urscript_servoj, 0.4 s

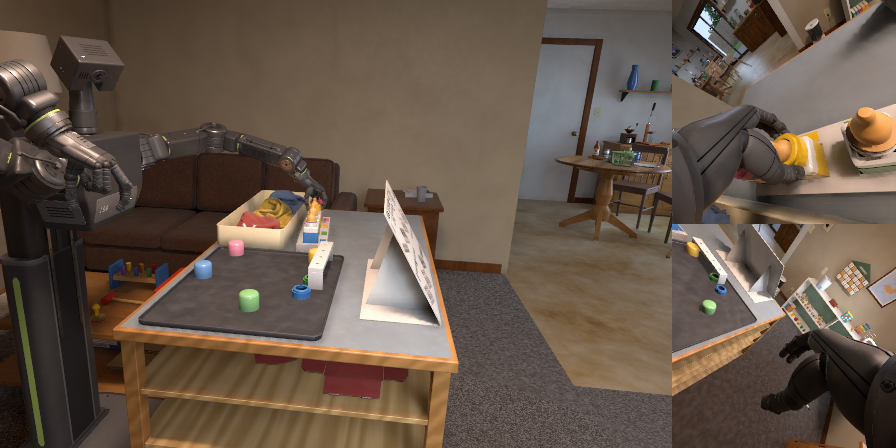R joints 30 127 -24 101 138 -60 -26, 384 -472 333, 0 0 -100, 96 29 0, 56, tips 13 5 105, 20 74 105, 5 74 105, -9 34 55, -18 33 50. L joints 109 66 -122 78 73 -50 49, 589 505 106, -2 0 -100, -88 -48 2, 41, tips 14 -11 105, 20 -64 105, 5 -65 105, -8 -35 48, -19 -35 43. Torso joints 669. Base. Camera 840 -1154 521, -10 96 -27, 99 11 4
servoj([0.5252, 2.2089, -0.4272, 1.7702, 2.4017, -1.0389, -0.4464]) # right
rq_move(77) # right
set_thumb([0.013, 0.005, 0.105]) # right
set_index([0.020, 0.074, 0.105]) # right
set_middle([0.005, 0.074, 0.105]) # right
set_ring([-0.009, 0.034, 0.055]) # right
set_little([-0.018, 0.033, 0.050]) # right
servoj([1.8943, 1.1606, -2.1288, 1.3564, 1.2744, -0.8768, 0.8563]) # left
rq_move(126) # left
set_thumb([0.014, -0.011, 0.105]) # left
set_index([0.020, -0.064, 0.105]) # left
set_middle([0.005, -0.065, 0.105]) # left
set_ring([-0.008, -0.035, 0.048]) # left
set_little([-0.019, -0.035, 0.043]) # left
set_torso([0.669])
set_base([0.000, 0.000, 0.0000])

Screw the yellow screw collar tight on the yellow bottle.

servoj([0.5241, 2.2093, -0.4261, 1.7702, 2.4011, -1.0384, -0.4459]) # right
set_index([0.020, 0.073, 0.105]) # right
set_little([-0.017, 0.033, 0.050]) # right
servoj([1.6367, 1.1203, -1.8060, 0.9316, 2.1560, -0.9647, -0.8198]) # left
rq_move(172) # left
set_thumb([0.014, -0.037, 0.098]) # left
set_index([0.019, -0.051, 0.102]) # left
set_middle([0.005, -0.052, 0.102]) # left
set_ring([-0.008, -0.035, 0.047]) # left
set_little([-0.018, -0.035, 0.043]) # left
set_base([0.000, 0.000, 0.0001])
